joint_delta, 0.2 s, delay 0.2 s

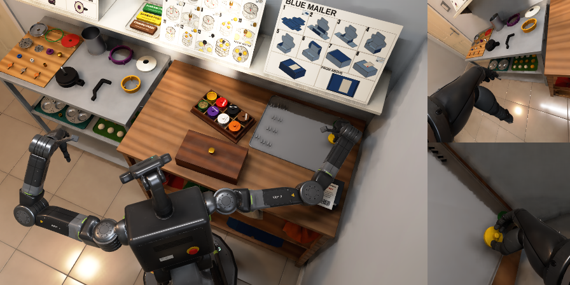R joints -57 76 90 54 90 -67 -23, 292 -833 31, 0 0 -100, 86 -51 0, 27, tips 15 26 124, 24 68 125, 6 68 126, -10 40 65, -21 39 59. L joints 98 58 -31 110 75 -115 38, 479 327 229, 0 0 -100, -100 0 0, 96, tips 15 12 123, 21 -106 124, 4 -106 125, -13 -107 122, -28 -104 102. Torso joints 129. Base. Camera -359 -88 1471, 48 -11 -87, -28 -96 -3

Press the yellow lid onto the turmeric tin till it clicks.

R500500501501499499501487t500507500i500493500m500491499r500500500l500500500 B500500500
